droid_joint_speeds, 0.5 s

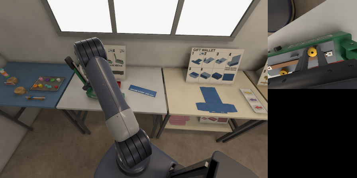R joints 22 57 75 0 48 46, 540 -195 834, 0 0 -100, 93 38 0, 24. Torso joints 530. Base. Camera -12 91 1551, 38 -51 -77, -80 -60 0

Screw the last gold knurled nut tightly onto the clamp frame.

[0.00, -0.01, 0.01, 0.01, -0.02, 2.22, 0.88, 0.000, 0.000, 0.000, 0.000]
